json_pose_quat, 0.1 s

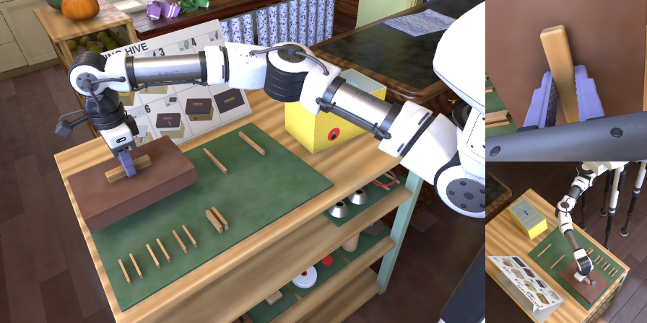R 686 487 118, 0 0 -100, 99 12 0, 20. Base. Camera 39 479 594, 71 -29 -64, -45 -89 -9
{"arm": {"position": [0.686, 0.487, 0.118], "rotation": [0.000, 0.663, 0.749, -0.002], "gripper": 0.020}, "base": [0.000, 0.000, 0.000]}

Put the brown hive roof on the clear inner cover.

{"arm": {"position": [0.687, 0.461, 0.147], "rotation": [0.000, 0.663, 0.748, -0.001], "gripper": 0.000}}
